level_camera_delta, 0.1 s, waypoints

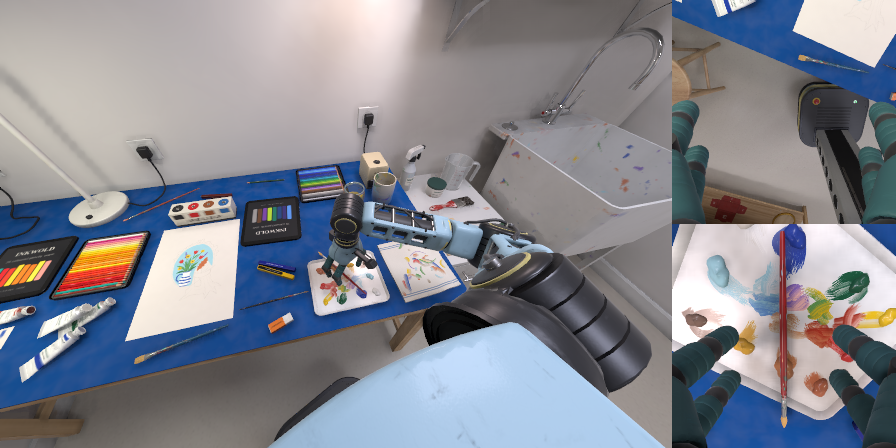R 25 562 325, 0 100 0, -69 0 -72, 64, tips 19 -39 131, 19 41 131, -19 43 132, -19 -41 131. L -503 209 78, 0 100 0, 83 0 56, 112, tips 19 66 131, 19 -66 131, -19 -66 131, -19 66 131. Base. Head -34 49. Camera 613, 0 75 66, 100 0 0

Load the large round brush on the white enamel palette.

R502520498500500500464t500520500i500482500m500482500r500518500 L500500500 E501500
